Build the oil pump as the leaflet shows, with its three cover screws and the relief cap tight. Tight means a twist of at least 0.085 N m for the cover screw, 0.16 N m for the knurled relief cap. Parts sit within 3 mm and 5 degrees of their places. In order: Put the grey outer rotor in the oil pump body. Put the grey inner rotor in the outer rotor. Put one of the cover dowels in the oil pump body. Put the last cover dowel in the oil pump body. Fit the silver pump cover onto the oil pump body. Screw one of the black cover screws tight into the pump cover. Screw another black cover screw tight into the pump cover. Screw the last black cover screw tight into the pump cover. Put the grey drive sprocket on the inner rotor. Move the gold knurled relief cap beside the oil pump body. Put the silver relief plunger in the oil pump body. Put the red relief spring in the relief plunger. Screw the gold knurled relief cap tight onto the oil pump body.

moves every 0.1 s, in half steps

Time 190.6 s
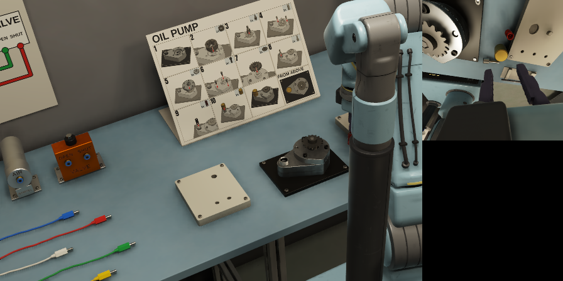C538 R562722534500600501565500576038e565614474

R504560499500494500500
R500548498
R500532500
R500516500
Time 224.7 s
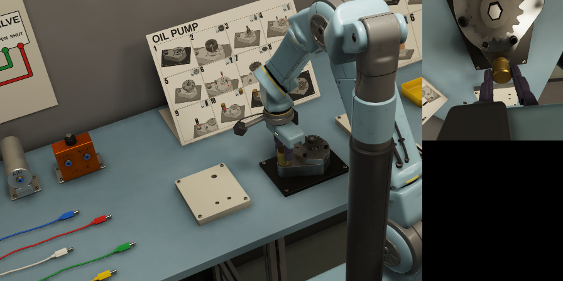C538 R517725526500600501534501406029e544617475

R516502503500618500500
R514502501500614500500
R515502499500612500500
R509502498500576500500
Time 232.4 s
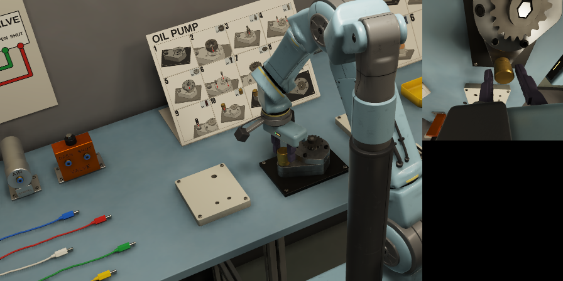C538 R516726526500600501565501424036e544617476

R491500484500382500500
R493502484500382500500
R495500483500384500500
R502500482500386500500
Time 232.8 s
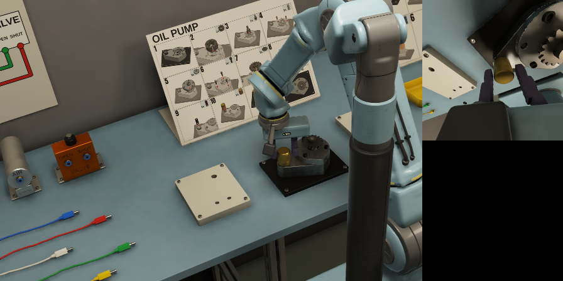C538 R514726523500600501600500504036e548617477

R505500483500388500500e527496505
R509500485500392500500
R511498488500392500500
R512500490500394500500
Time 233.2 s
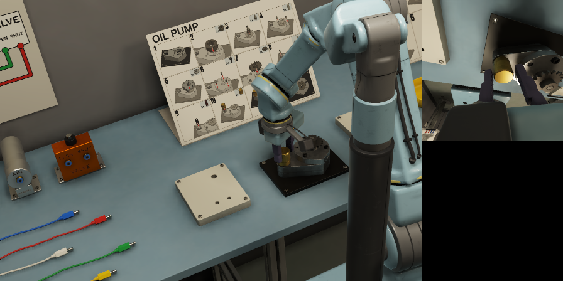C538 R516726519500600501555499584036e554616478

R514500493500394500500
R515500495500394500500
R516500499500396500500
R518500504500396500500
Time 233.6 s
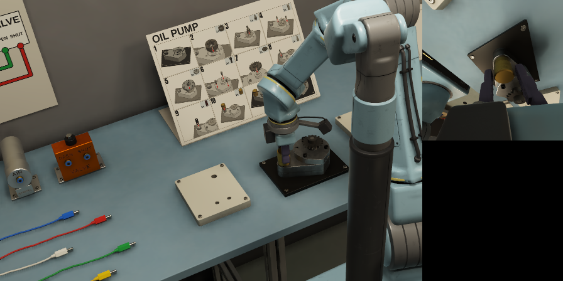C538 R519726518500600501488499599036e559616479

R517500505500394500500
R515500507500394500500
R510500512500396500500
R507500514500398500464
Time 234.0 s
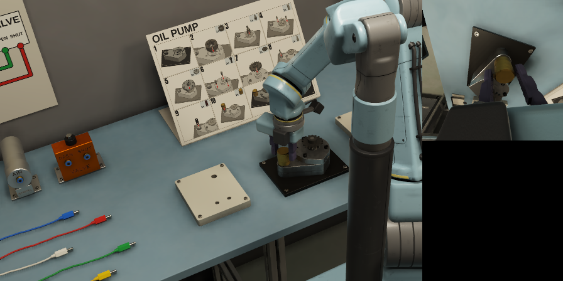C538 R522726520500600501414500551036e565617482

R502500509500434500500
R497500504500482500500
R495500497500538500500
R496500491500584500500
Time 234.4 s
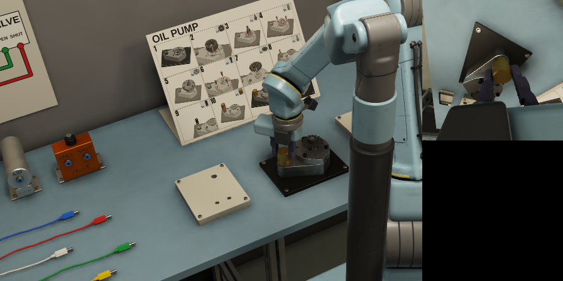C538 R522726521500600501415500553029e565617483

R492500490500602500500
R491502492500606500500
R489502494500608500500
R488502498500606500500
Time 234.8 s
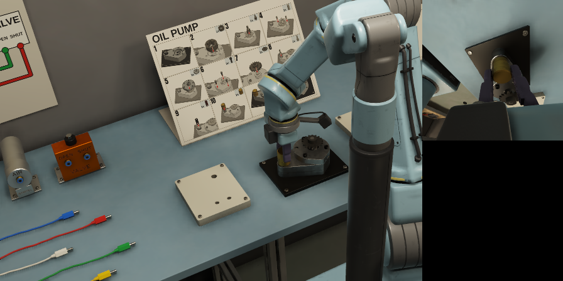C538 R519726519501600501481499598029e559616479

R488502500500606500500
R489502502500604502500
R489502506500606502500
R490502508500608500500e482502498
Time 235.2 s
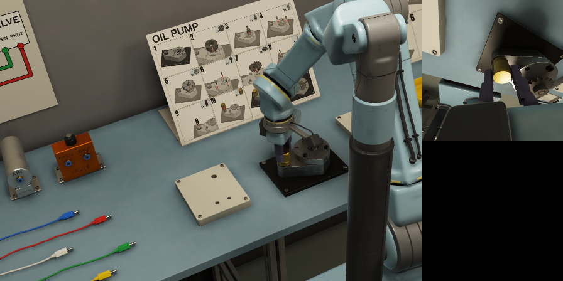C538 R516726520500600501557499582029e554616478

R492502511500612500500e482502500
R493502513500612500500e480502500
R497502514500612500500
R499502514500612500500
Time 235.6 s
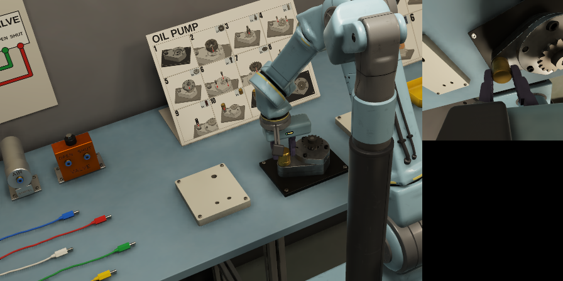C538 R515726522500600501600500510029e550616477

R503502515500614500500
R505502515500616500500
R509502514500616500500
R512502513500616500500
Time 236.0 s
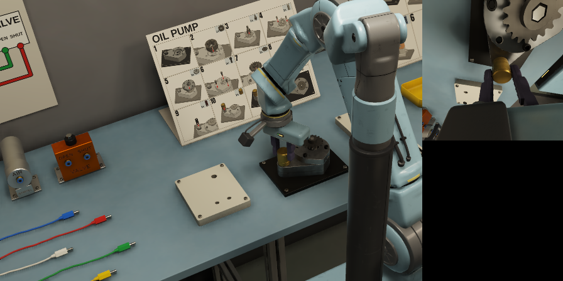C538 R516726525500600501570501429029e545617476

R514502511500618500500
R515502507500616500500
R516502503500616500500
R516502501500614500500
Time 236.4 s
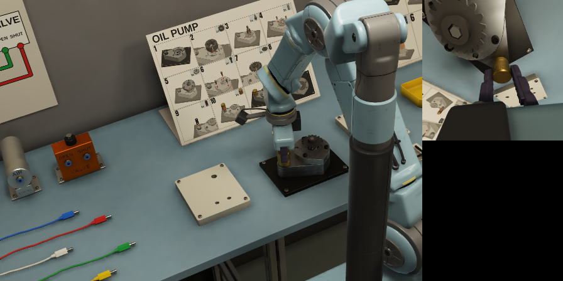C538 R519726526500600501489501401029e541617473

R515502499500612498500
R511502498500572498500
R504502501500524500500
R502502502500504500500
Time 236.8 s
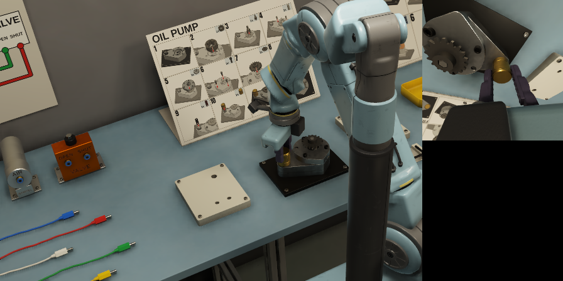C538 R520726526500600500448500415029e539617471

hold
R502502502500498500510
R502502502500498500507
hold
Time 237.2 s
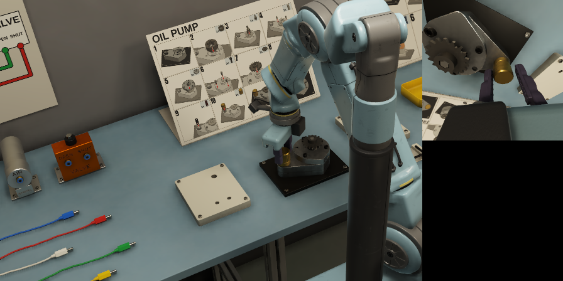C538 R521726526500600500448500415036e539617472

hold
R498500500500494500500
R495500505500458500500
R490500508500414500500
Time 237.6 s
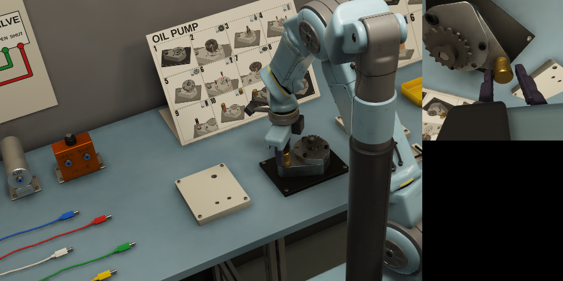C538 R520726527500600501468501405036e539617472

R487500505500392500500
R484500501500384500500e523500517
R482500496500384500500
R483500493500384500500
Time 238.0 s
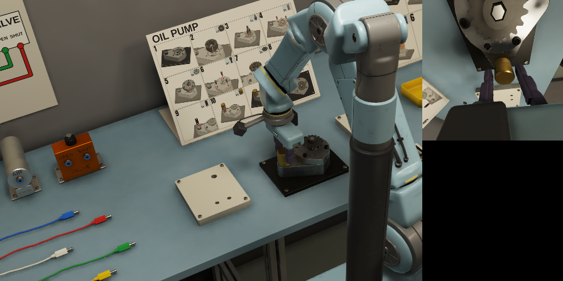C538 R516726527500600501554501416036e544618476

R486500487500386500500
R491500486500384500500
R493500484500382500500
R496500481500384500500
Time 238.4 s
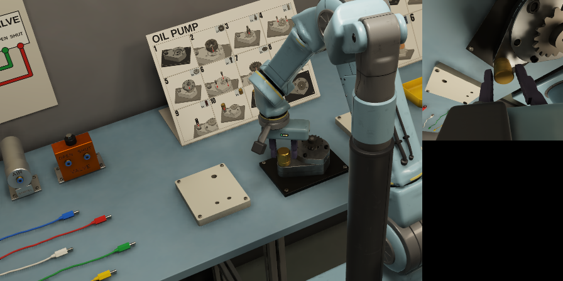C538 R514726523500600501599500489036e547617477

R502500482500388500500
R505500483500388500500
R507500485500392500500
R509498487500394500500
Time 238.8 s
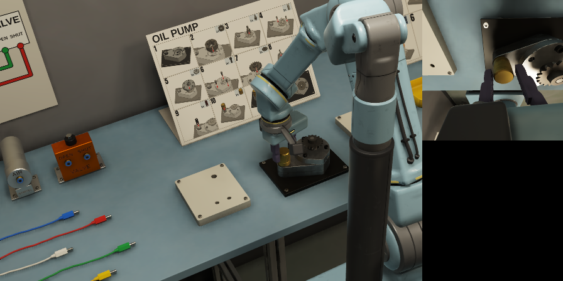C538 R515726520500600501574500567036e552616477

R512500490500392498500
R516500493500394498500
R515500495500396500500
R517500497500394500500
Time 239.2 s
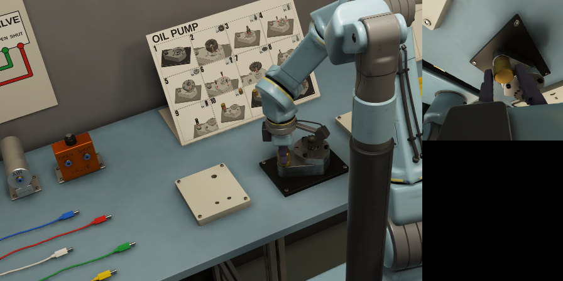C538 R518726518500600501512499599036e557616478

R516500501500396500500
R515500505500394500500
R515500509500394500500
R512500511500392500500
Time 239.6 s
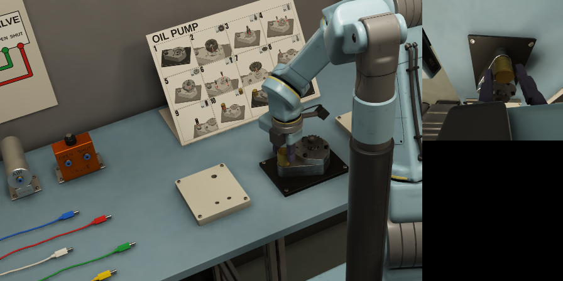C538 R522726520500600502428499570036e563616481

R510500512500396500464e534510525
R504500511500428500500
R498500508
R496500497498526500500
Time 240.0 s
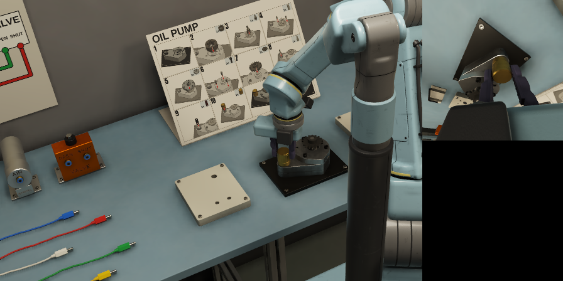C538 R522726521500600502407499537029e567618485

R496500489498576500500
R492500488500602500500
R490500490500608500500
R489500492500608500500
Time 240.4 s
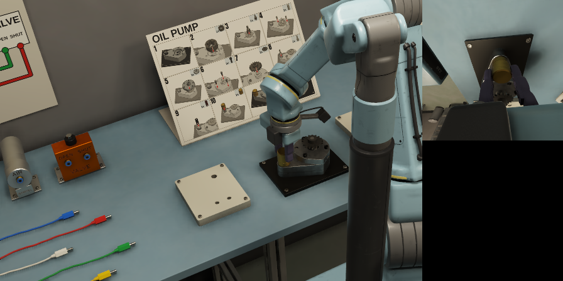C538 R520726519500600501457499590029e562617481

R489500496500608500500
R488500498500606500500
R487500502500604500500
R487500504500606500500
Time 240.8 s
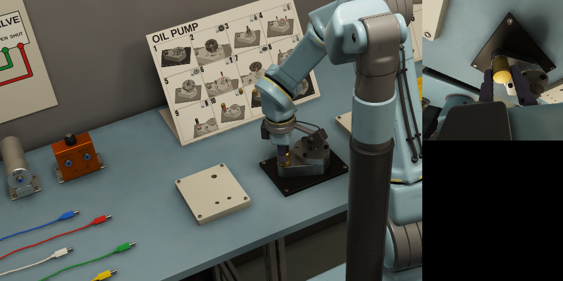C538 R518726519500600501525499597029e556616478

R488500508500610500500
R490500510500610500500
R491500513500612500500
R495500513500612502500
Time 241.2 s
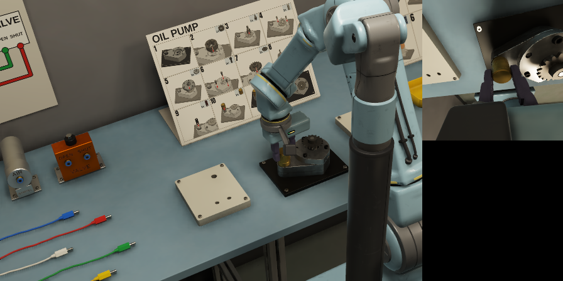C538 R515726521500600501594499535029e551616477

R499502516500610500500
R501502516500608500500
R505502515500612500500
R507502516500616500500
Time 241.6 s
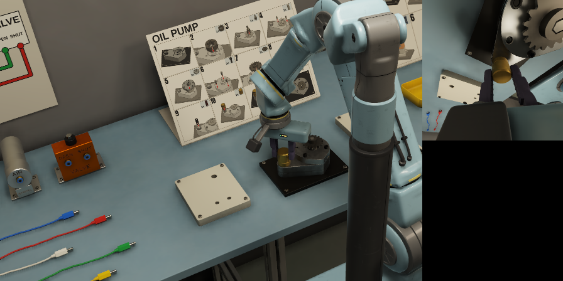C538 R515726524500600500588500452029e546617476

R511502515500616500500
R514502511500616500500e489502496
R515502509500618498500e489502494
R515502505500620500500e485500491
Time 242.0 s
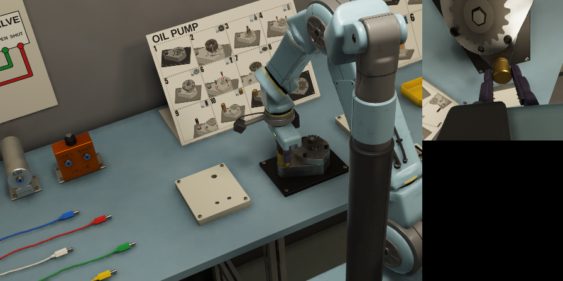C538 R518726526500600501519501402029e543618475

R514502501502620500500e484498487
R515502499500620500500
R511500498500590500500
R504500499500542500500
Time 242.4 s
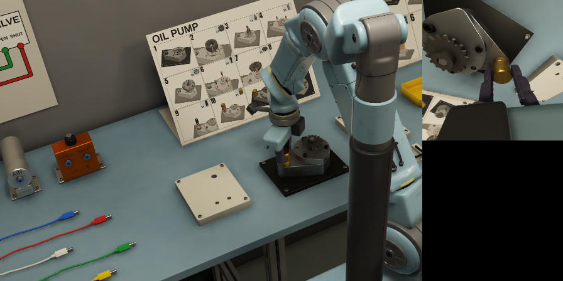C538 R520726526500600500450500413030e540617472

hold
hold
R502500502500500500510
R502500502500500500507
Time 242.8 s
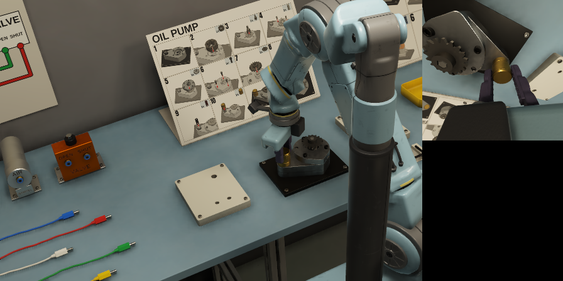C538 R521726526500600501448500414033e540617472

hold
hold
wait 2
R500488500
R502470502
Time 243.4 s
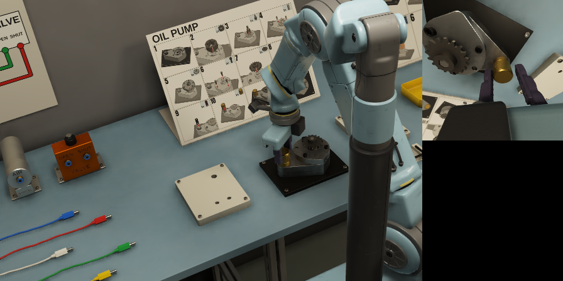C538 R521725526500600501448500414036e540617471

R502446502
R500426500
R498414498
R498412500
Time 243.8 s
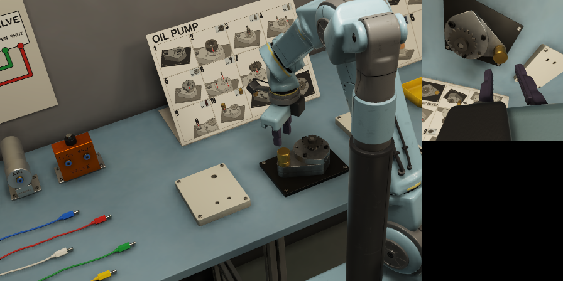C538 R521710526500600501448500414036e547613464

R500420502
R500426502
R500448500
R500468500
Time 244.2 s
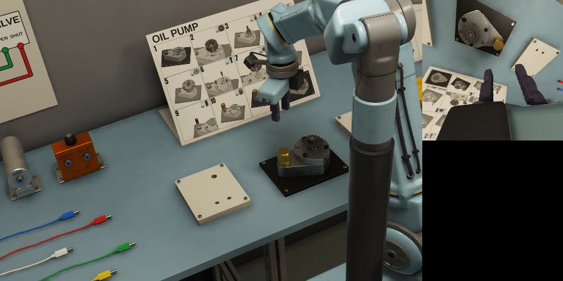C538 R521694526500600501448500414036e552611459

R500486500
hold
hold
hold
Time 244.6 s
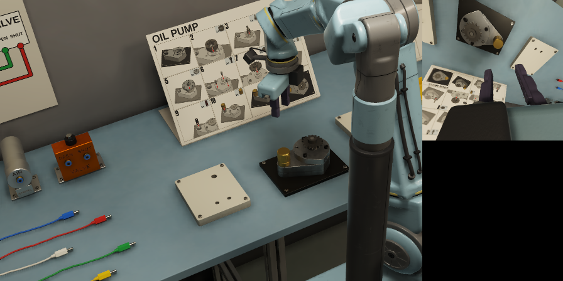C538 R521693526500600501448501414036e553611458

R500500500
hold
hold
hold
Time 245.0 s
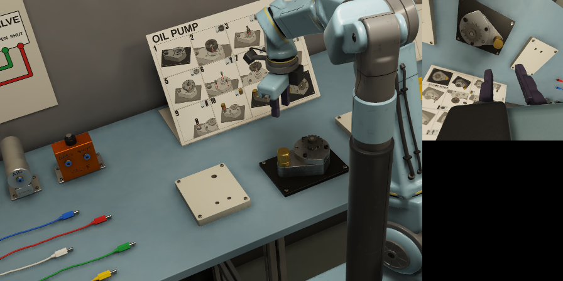C538 R521693526500600501448501414036e553611458

hold
hold
hold
hold
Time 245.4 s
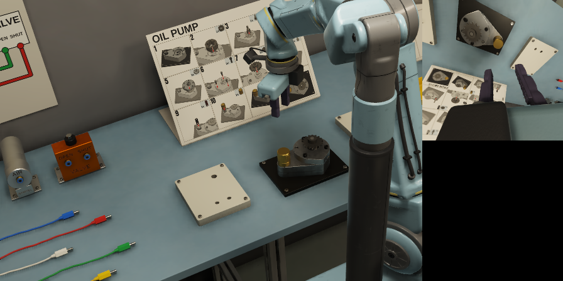C538 R521693526500600501448501414036e553611458

done
